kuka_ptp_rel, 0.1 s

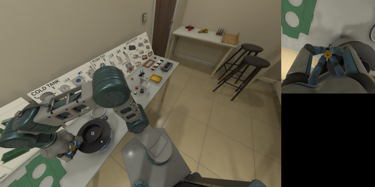R joints -21 -65 7 107 0 66 169, 241 403 136, 0 0 -100, 11 -99 0, 22, tips 0 -21 157, 20 0 157, 0 20 156, -20 0 157. Torso joints 562. Base. Camera 10 131 679, 58 -28 -77, -43 -90 0

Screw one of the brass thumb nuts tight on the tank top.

PTP_REL {A1 0.42, A2 -0.48, A3 0.37, A4 -0.39, A5 -0.01, A6 0.01, A7 -8.96}
GRIP(25.7)
SET_thumb({thumb_x 0.0, thumb_y -2.3, thumb_z 0.2})
SET_index({index_x 2.3, index_y 0.0, index_z 0.1})
SET_middle({middle_x 0.0, middle_y 2.3, middle_z 0.6})
SET_ring({ring_x -2.3, ring_y 0.0, ring_z -0.4})
